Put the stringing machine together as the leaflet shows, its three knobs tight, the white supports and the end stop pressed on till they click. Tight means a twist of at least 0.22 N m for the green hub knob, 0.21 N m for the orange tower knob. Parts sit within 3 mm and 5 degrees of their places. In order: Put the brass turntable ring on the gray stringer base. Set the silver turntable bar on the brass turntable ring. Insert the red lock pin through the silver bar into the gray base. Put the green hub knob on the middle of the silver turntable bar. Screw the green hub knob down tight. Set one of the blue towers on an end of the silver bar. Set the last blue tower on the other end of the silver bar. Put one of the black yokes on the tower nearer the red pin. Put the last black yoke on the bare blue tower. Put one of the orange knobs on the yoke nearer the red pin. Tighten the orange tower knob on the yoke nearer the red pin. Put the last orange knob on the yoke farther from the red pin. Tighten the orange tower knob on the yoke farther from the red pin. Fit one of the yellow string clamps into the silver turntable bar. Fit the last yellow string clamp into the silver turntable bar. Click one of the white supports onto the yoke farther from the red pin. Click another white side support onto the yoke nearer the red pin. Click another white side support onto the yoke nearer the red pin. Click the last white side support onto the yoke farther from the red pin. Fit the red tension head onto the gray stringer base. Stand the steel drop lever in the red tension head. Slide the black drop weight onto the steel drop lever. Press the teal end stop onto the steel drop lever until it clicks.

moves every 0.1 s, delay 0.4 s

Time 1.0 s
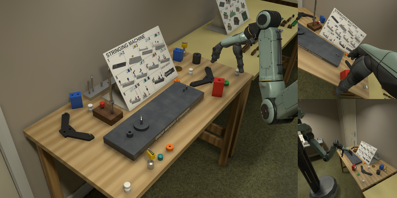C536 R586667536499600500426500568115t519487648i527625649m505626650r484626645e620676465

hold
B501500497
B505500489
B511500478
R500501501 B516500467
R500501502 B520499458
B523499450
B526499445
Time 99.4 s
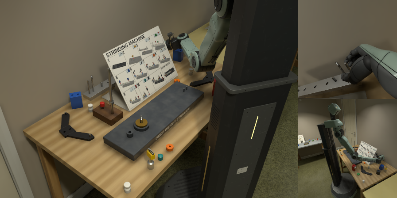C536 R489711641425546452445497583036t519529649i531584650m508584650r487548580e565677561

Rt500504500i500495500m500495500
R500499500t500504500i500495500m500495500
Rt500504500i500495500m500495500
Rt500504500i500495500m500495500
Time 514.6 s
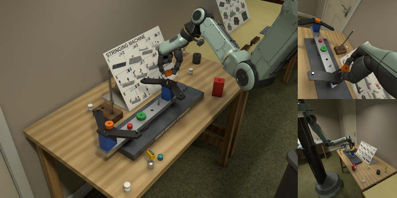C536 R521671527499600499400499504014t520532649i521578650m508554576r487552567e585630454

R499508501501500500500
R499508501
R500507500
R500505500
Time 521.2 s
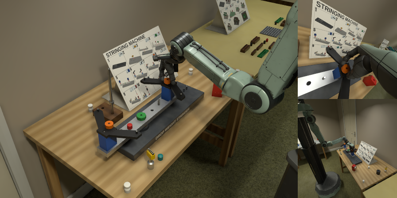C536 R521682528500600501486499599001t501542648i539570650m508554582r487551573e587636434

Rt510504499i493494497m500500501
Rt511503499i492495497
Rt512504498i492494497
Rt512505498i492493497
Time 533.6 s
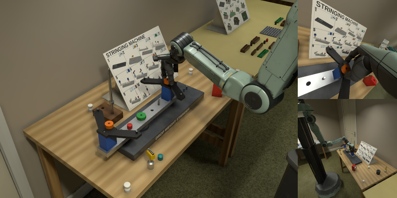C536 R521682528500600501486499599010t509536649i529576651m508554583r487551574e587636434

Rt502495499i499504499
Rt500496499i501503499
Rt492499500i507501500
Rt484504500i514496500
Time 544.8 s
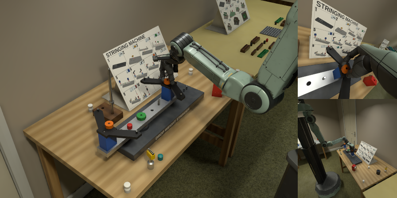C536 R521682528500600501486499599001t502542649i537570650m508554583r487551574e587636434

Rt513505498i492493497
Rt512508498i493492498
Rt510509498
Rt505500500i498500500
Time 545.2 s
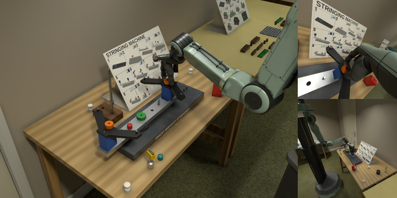C536 R521682528500600501486499599009t508536649i530575651m508554583r487551574e587636434

Rt502497499i499503499
Rt501496499i499504499
Rt496498500i504502500
Rt488501500i512498500
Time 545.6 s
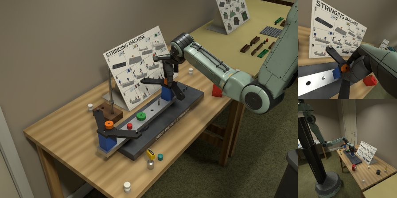C536 R521682528500600501486499599014t519533649i521578651m508554583r487551574e587636434

Rt482507500i517493500
Rt484510500i515490500
Rt492510500i506491500
Rt502510500i499491499
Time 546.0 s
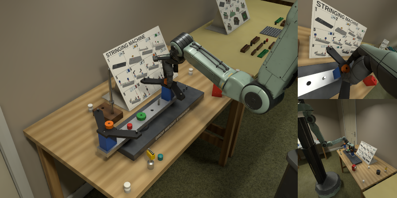C536 R521682528500600501486499599019t514529649i526581650m508554583r487551574e587636434

Rt507510500i494491498
Rt509506500
Rt508504500i494493498
Rt509503500i494494498
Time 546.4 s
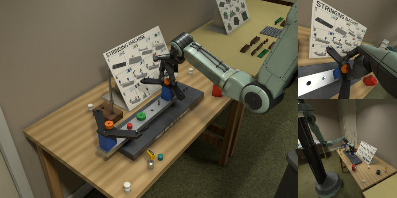C536 R521682528500600501486499599004t499539649i540571650m508554583r487551574e587636434

Rt509503499i493494497
Rt511504499i493495497
Rt512504498i492494497
Rt513505498i492494497
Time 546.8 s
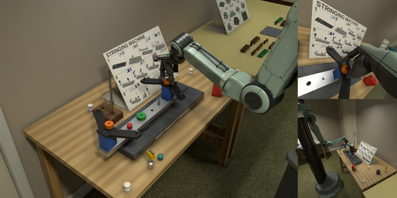C536 R521682528500600501486499599002t503541649i537571651m508554583r487551574e587636434

Rt512507498i493492497
Rt510508498i495491498
Rt505500500i496500500
Rt503498499i498502499
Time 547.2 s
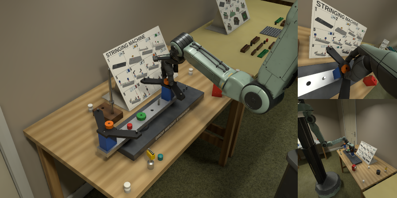C536 R521682528500600501486499599010t511535649i528576651m508554583r487551574e587636434

Rt502496499i499504499
R500500500t499497500i502503500
Rt491499500i509500500
Rt483505500i515495500
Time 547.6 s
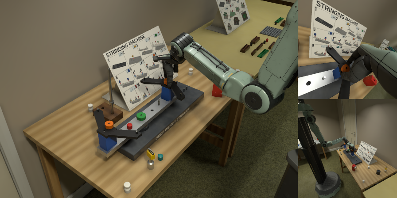C536 R521682528500600501486499599015t519532649i520579651m508554583r487551574e587636434

Rt482510500i516491500
Rt489510500i510491500
Rt498510500i502491499
Rt506510499i496491498
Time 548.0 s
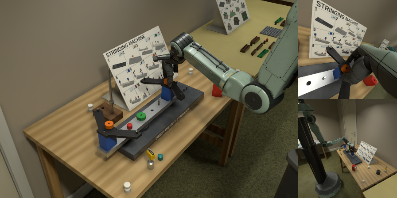C536 R521682528500600501486499599019t514529649i527581650m508554583r487551574e587636434

Rt508509499i493490497
Rt508504500i494492498
Rt508503500i494493498
Rt510503500i494494498
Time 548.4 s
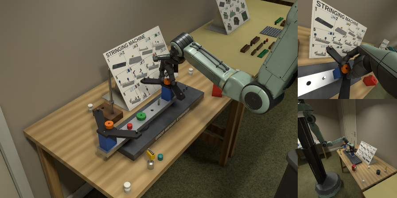C536 R521682528500600501486499599002t500541649i540571650m508554583r487551574e587636434

Rt511503499i493494497
Rt512503499i492494497
Rt512504498i491493497
Rt512506498i492492497
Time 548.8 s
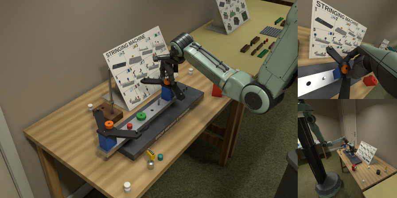C536 R521682528500600501486499599003t503540649i536572651m508554583r487551574e587636434

Rt511507498i494491497
Rt509509498
Rt504499500i498501500
Rt502496500i499504500
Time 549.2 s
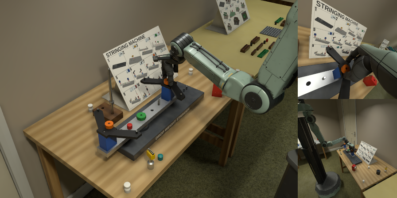C536 R521683528500600501486499599012t514534649i525577651m508554583r487551574e587636434

Rt500495500
R499500500t493497499i505501499
Rt486502500i513497500
Rt482508500i517493500
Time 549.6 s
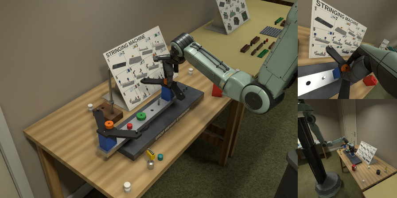C536 R521682528500600501486499599015t520532649i521579651m508554583r487551574e587636434

Rt485510500i514491500
Rt494510499i505491499
Rt504510499i498491498
Rt509510500i494490498
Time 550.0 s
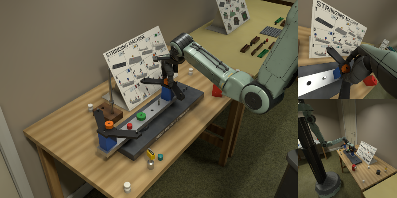C536 R521682528500600501486499599017t509530649i531579651m508554583r487551574e587636434

Rt508505500i494492498
Rt508504500i494493498
Rt509504500i494494498
Rt510503499i493495497
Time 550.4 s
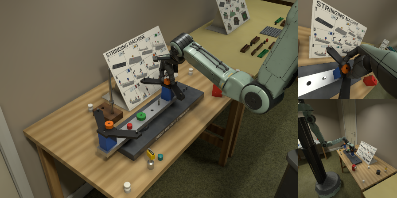C536 R521683528500600501486499599001t501542648i539570650m508554583r487551574e587636434

Rt512503499i492495497
Rt513504498i491495497
Rt513505498i492493497
Rt512507498i493492497
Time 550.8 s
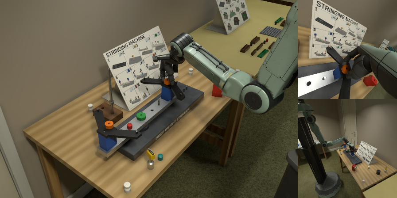C536 R521682528500600501486499599005t504539649i534572651m508554583r487551574e587636434

Rt510508498
Rt505500500i497500500
Rt503497500i499502500
Rt501496500i499503500
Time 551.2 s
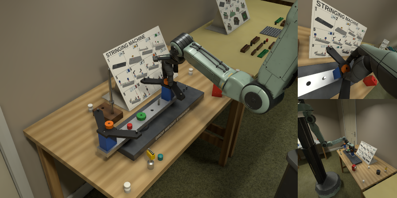C536 R521683528500600501486499599012t514534649i524577651m508554583r487551574e587636434

Rt497497500i503502500
Rt489500500i510499500
Rt482506500i516494500
Rt483510500i516491500
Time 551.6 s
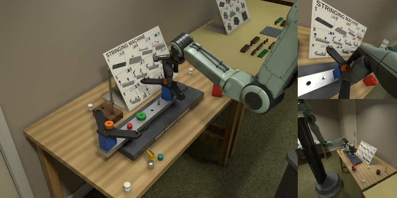C536 R521683528500600501486499599017t520531649i520580651m508554583r487551574e587636434

Rt491510499i509491499
Rt500510499i500491498
Rt507510499i495491498
Rt508508500i494491498
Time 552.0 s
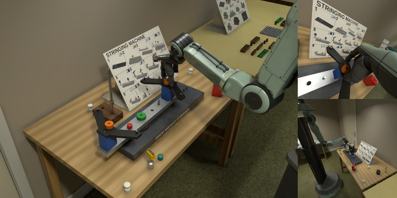C536 R521682528500600501486499599014t505532649i534577651m508554583r487551574e587636434

Rt508504500i495493498
Rt508503500i494494498
Rt510503500i493495498
Rt511503499i492495497
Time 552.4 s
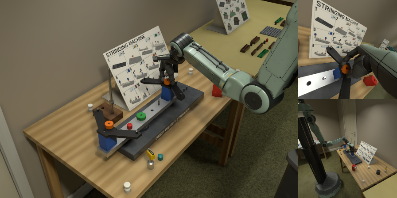C536 R521682528500600501486499599000t502542648i538569650m508554583r487551574e587636434

Rt513503499i492495497
Rt513505498i492494497
Rt513506498i493493497
Rt511508498i494491498
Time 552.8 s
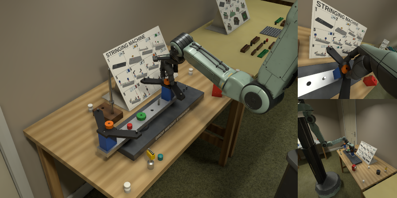C536 R521682528500600501486499599005t504539649i534572651m508554583r487551574e587636434

Rt509509498i497491498
Rt504498500i498501500
Rt502496500i499504500
Rt500496499i501503499
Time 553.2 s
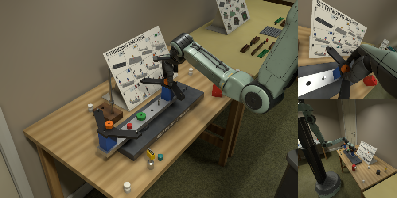C536 R521683528500600501486499599013t515533649i523577650m508554583r487551574e587636434

Rt493499499i507501499
Rt485503500i515496500
Rt482509500i517492500
Rt487510500i512490500
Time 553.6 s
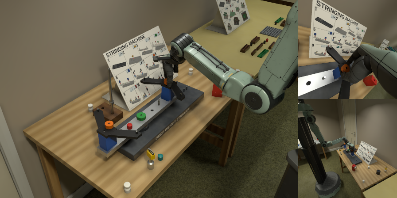C536 R521683528500600501486499599018t520530649i520581650m508554583r487551574e587636434

Rt496510500i503491499
Rt504509500i496491499
Rt508509500i493491498
Rt508505500i494493498
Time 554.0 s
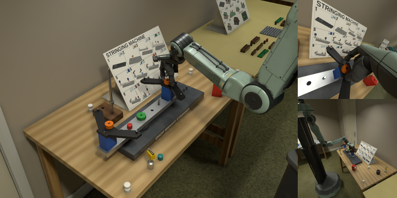C536 R521682528500600501486499599011t502535649i538575650m508554583r487551574e587636434

Rt508504500i495494498
Rt510503500i495495498
Rt511503499i494495497
Rt511503499i492495497
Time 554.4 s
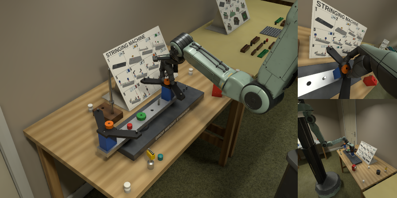C536 R521682528500600501486499599000t502542649i537570651m508554583r487551574e587636434

Rt512504498i491494497
Rt513506498i492493497
Rt512507498i494492498
Rt510509498
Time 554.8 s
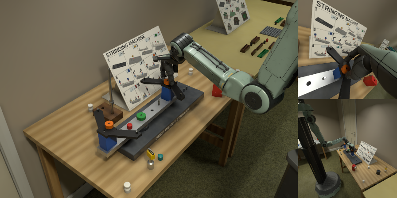C536 R521683528500600501486499599006t507538649i533574651m508554583r487551574e587636434

Rt505500500i498500500
Rt502497499i498503499
Rt501496499i499504499
Rt496498499i504502499
